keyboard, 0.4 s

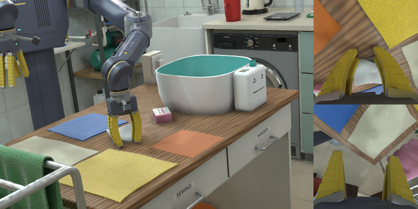R -512 398 1675, 0 100 0, -9 0 -100, 110. L -163 625 1624, 2 100 -7, -93 0 -36, 41. Camera 634, -3 30 95, 99 10 0

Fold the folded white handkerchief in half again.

L> d3 w1 q1 x1
